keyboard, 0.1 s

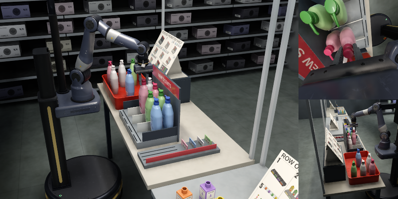R -41 726 1785, 1 100 0, -95 1 -32, 31. Base. Camera 1799, 0 43 90, 100 1 0

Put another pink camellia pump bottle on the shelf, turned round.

> f3 x15
